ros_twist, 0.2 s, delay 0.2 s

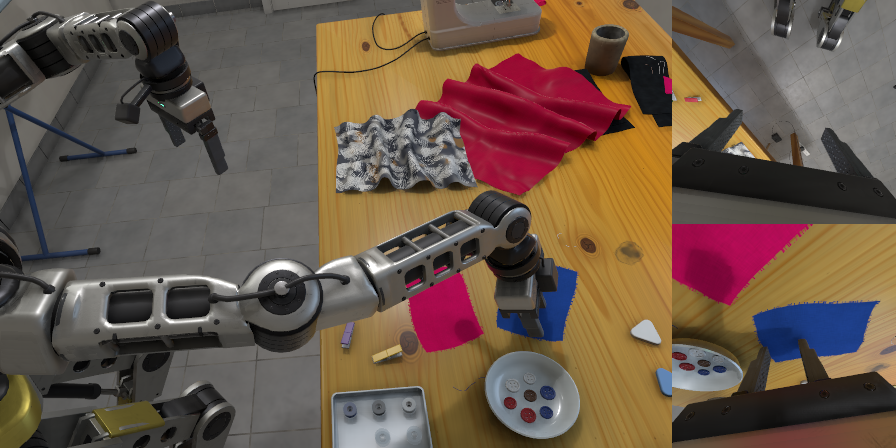R 570 -591 20, 15 -34 -93, 91 41 0, 40. L 400 -53 192, 0 0 -100, 0 100 0, 110. Camera 134 -697 693, 43 52 -74, 68 -72 -12

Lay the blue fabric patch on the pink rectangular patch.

right_twist: {linear: {x: 0.001, y: -0.005, z: -0.009}, angular: {x: 0.00, y: 0.00, z: 0.00}}
right_gripper: {position: 0.040}
left_twist: {linear: {x: 0.000, y: 0.000, z: 0.000}, angular: {x: 0.00, y: 0.00, z: 0.00}}
left_gripper: {position: 0.110}
